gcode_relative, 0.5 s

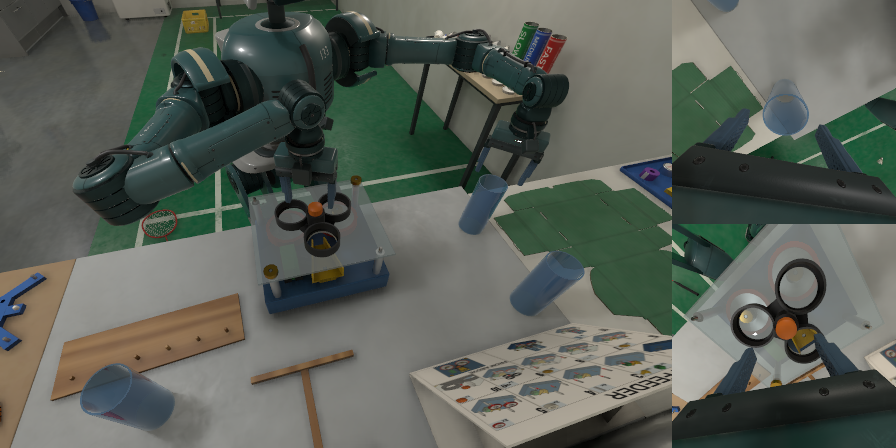R 344 -155 243, 0 0 -100, 77 64 0, 81. L 538 292 206, 0 0 -100, -94 -34 0, 92. Base. Camera 730 -407 693, -50 42 -76, 64 77 1

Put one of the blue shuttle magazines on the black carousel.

T1 G91 G1 X19.0 Y-103.2 Z14.7 A0.2 B-0.1 C3.9 S92.2
